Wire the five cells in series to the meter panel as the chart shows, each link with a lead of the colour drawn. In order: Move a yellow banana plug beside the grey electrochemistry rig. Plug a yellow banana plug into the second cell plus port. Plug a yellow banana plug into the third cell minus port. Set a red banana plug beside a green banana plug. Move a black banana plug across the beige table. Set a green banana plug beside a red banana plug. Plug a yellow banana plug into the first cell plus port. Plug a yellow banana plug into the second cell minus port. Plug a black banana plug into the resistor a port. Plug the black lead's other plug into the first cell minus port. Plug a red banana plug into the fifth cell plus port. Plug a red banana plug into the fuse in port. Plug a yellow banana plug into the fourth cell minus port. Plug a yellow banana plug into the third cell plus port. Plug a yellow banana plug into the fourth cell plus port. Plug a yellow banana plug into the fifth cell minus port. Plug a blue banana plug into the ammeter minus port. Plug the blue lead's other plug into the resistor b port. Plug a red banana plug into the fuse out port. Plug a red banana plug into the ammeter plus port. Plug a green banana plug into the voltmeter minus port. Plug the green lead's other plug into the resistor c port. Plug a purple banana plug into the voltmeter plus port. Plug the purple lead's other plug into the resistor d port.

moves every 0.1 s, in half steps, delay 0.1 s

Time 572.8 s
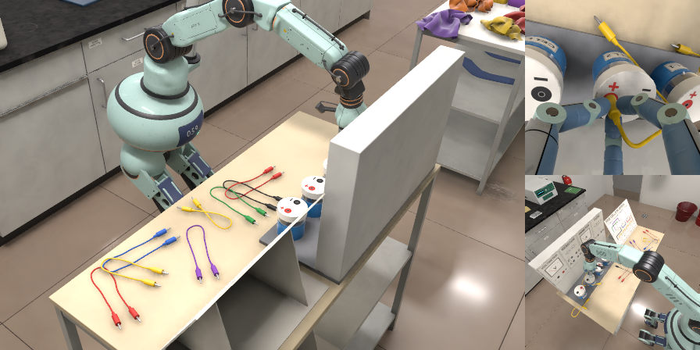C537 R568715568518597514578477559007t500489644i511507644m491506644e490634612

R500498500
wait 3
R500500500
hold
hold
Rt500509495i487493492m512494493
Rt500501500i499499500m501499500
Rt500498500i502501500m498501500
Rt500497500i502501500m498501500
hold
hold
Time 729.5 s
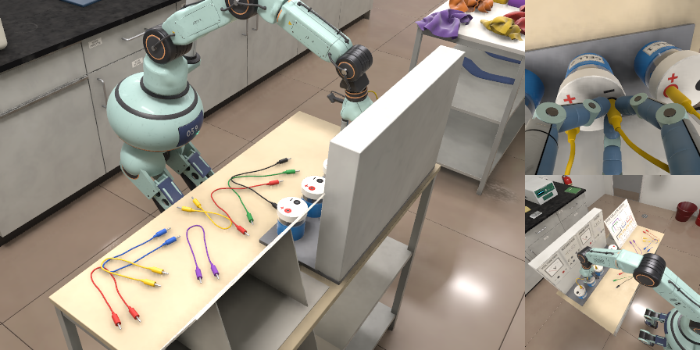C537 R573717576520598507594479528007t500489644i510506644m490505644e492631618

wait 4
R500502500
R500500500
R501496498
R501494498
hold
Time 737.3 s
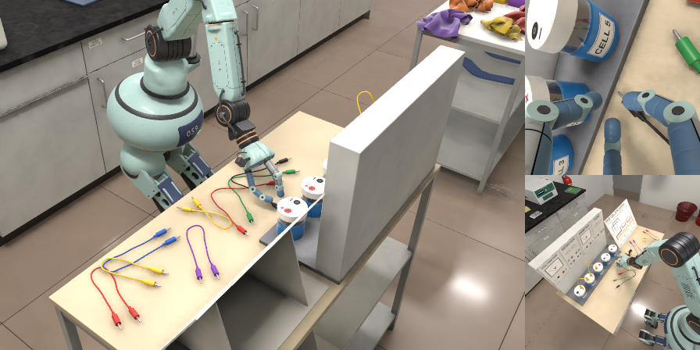C537 R513733532548567443457574551025t500480647i518510647m482510647e466616608

hold
hold
R500508500
R500516500
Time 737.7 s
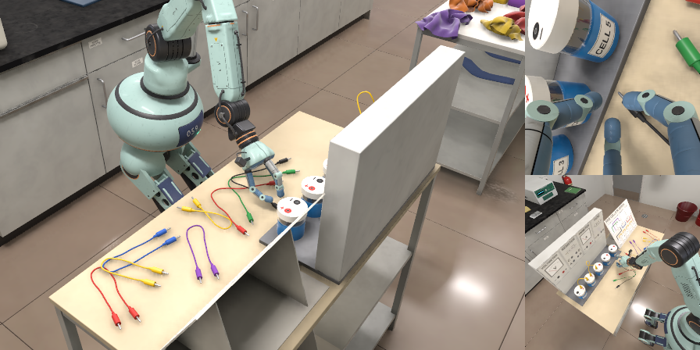C537 R513734532549566443457575550025t500480647i518510647m482510647e466617608

R500518500
R500518500
R500516500
R502514501502500501500
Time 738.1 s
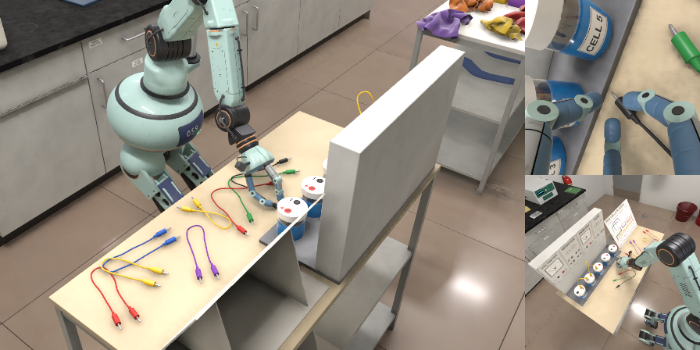C537 R513738532549566443457575550025t500480647i518510647m482510647e467619606

R502512501
R500510500
R500508500
R500508500
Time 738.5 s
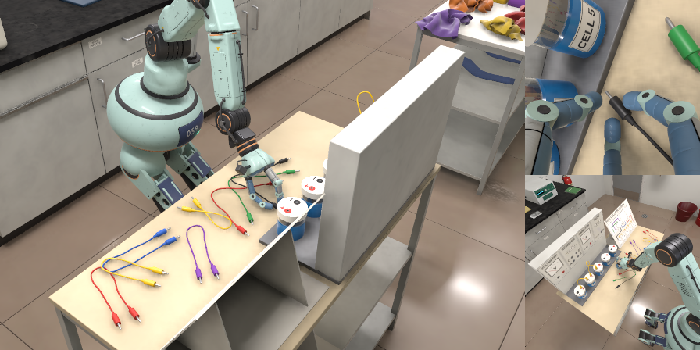C537 R513740532548567443457574551025t500480647i518510647m482510647e468621605

R500508500
R500506500
R498506499
R498508499
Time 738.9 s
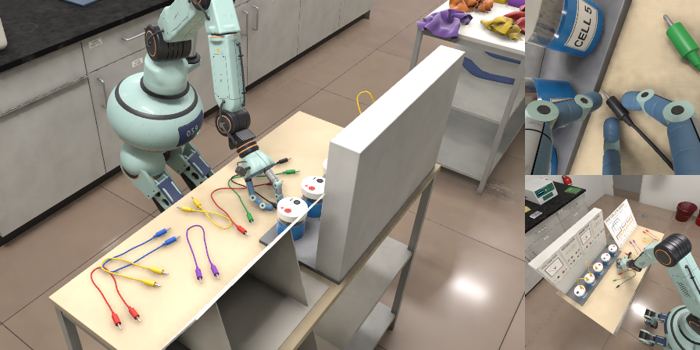C537 R513741533549567443457575551024t500480647i517509646m482509646e468621604

R500508500m500502500
R500508500i501503501
Ri501504501m500504501
Rm500505501
Ri501506502m499506501
Rm499506502
Ri502507502m499507502
Ri502507502
Rt500501500i500505501m501505501
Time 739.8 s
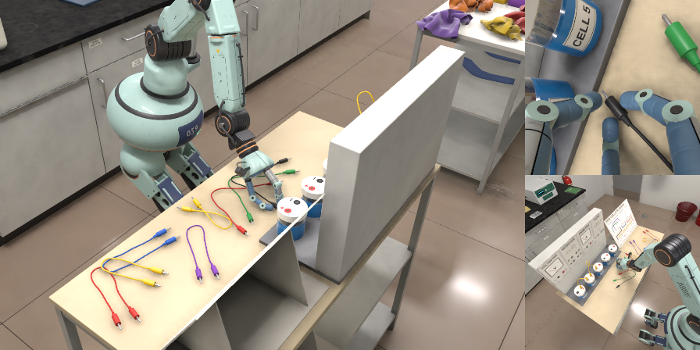C537 R513741533549566443457575551023t500480647i517508646m483508646e468622604

Rt500504499i496500499m504500499
Rt500507498i492497497m509497497
R500508500t500508496i489496495m511496495
Rt500507497i491497496m509497496
Ri492498497
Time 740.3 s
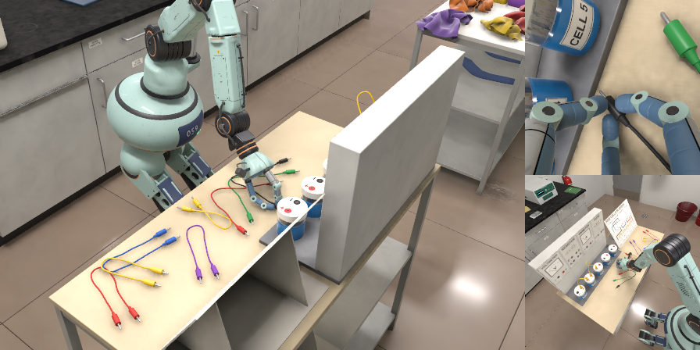C537 R513742533548567444457574551009t500488643i512504644m488504644e469622603

Rt500500501i496500499m504501499
Rt500501500i493499498m507499498
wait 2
Rm507499497
hold
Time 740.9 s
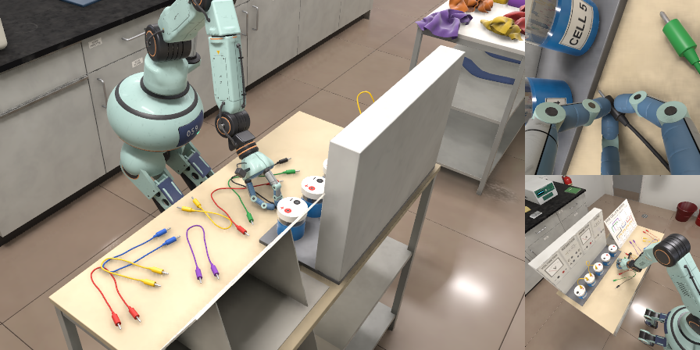C537 R513742533548567443457574551008t500490643i512504644m488504644e469622603

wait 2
R501500498
R501498498
R500494500
R498492499
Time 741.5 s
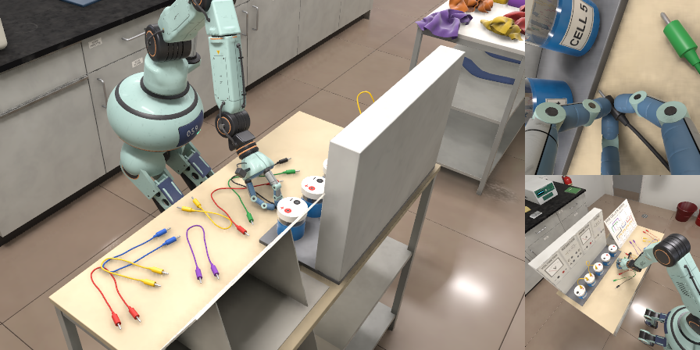C537 R513742533548567444457574551008t500490643i512504644m488504644e468622604

R498488499
R498486501
R497484503
R497482503
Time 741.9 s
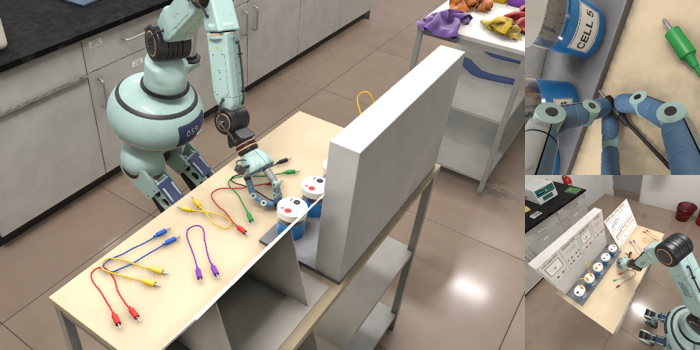C537 R512739533548567443457574551008t500490643i512504644m488504644e467620605

R497480503
R495482503
R498488501
hold
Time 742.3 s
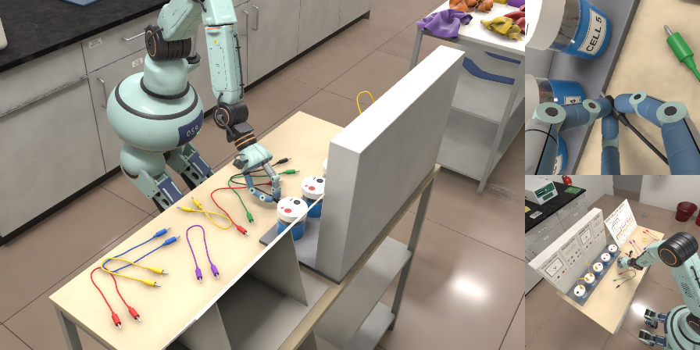C537 R512735533548567443457574551008t500490643i512504644m488504644e466617607

R500500500
hold
R499498502
R496492507
R494482513
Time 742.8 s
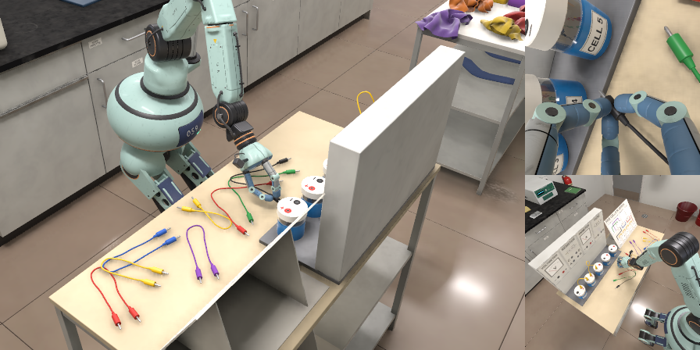C537 R511734534548567444457574551008t500490643i512504644m488504644e465616608

R492464520501496498500
R494448527501492496500
R498440533503490497500
R505440537504488501500
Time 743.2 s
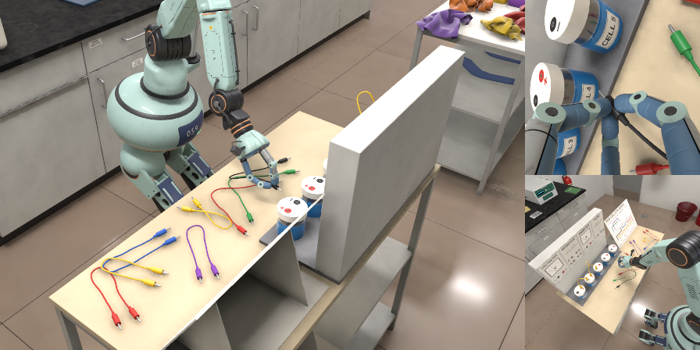C537 R510724540552566446456575549008t500490643i512504644m488504644e461608616

R519440541503486505500
R532442545502486507500
R539448550500488508500
R539452551499488510500
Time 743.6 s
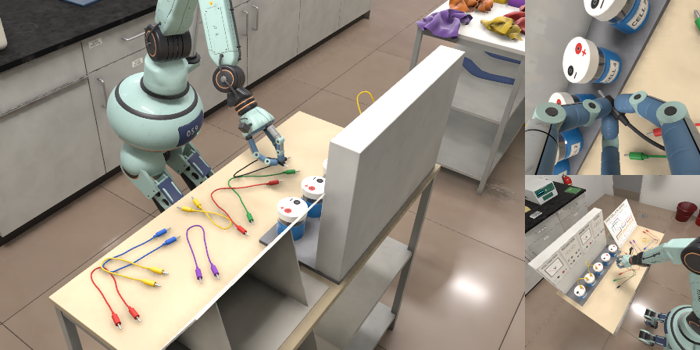C537 R516712549554569452448572545008t500490643i512504644m488504644e457601628

R539454558496490513500
R539458558495492515500
R539462556494494519500
R543466553491494522500
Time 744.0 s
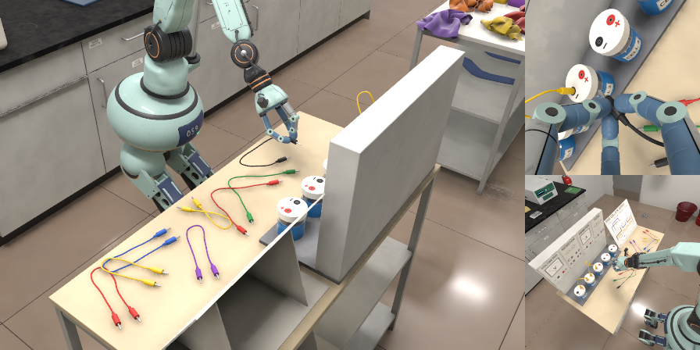C537 R524702562548574452437567539007t500490643i512504644m488504644e454596639

R544470553489496524500
R549470552487496521500
R557470547487494517500
R562472542487492515500
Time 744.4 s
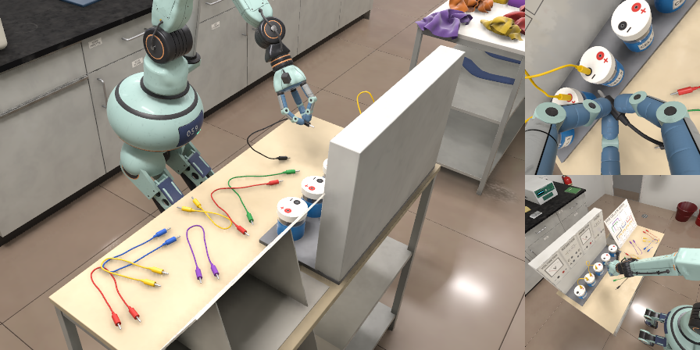C537 R535696572538576447426559531007t500490643i512504644m488504644e454595644

R568474537483490516500i493499497
R570474532478490516500
R563482521476490516500
R555488512474492515500
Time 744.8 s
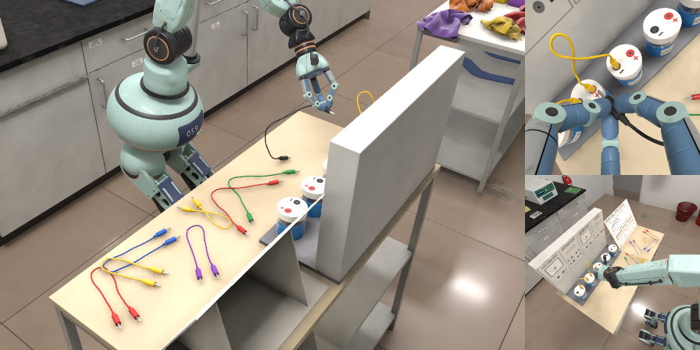C537 R549690579533571438417553517007t500490643i512504644m488504644e461597645

R550492501473492515500
R550494492471492512500
R554498487469494512500
R553500483469494512500
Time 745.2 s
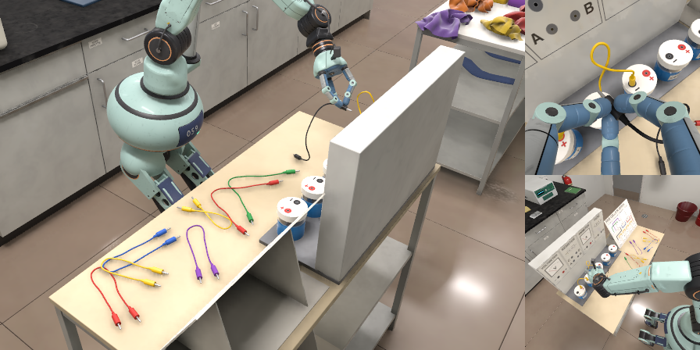C537 R560689577529561426411546502007t500490643i512504644m488504644e472603644

R554500479468494509500
R552498474471494506500
R554500468479498500500
R557506463489502495500
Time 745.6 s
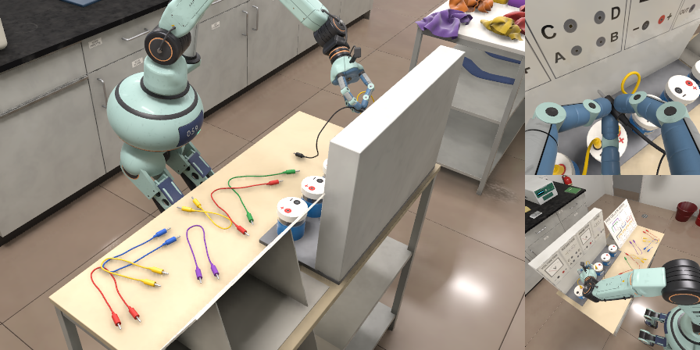C537 R572688571529546416409541491007t500490643i512504644m488504644e483611642

R558510459494502492500
R552512459495504490500t500502500i492498497m508498497
R533510466
R518508474497502495500
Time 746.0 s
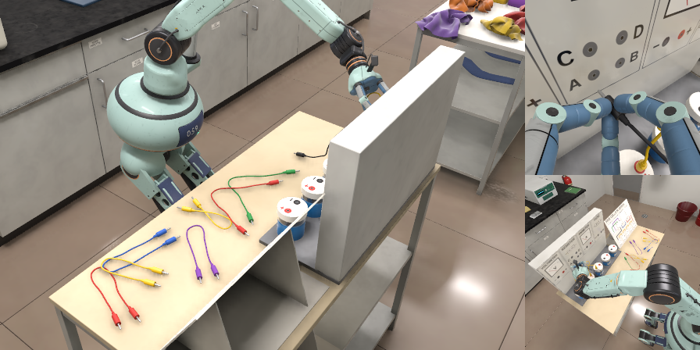C537 R582690563529542414411545492006t500491643i512504644m488504644e492620638

R506502487i491498496m509498496
Rt500502499
R500500500
hold
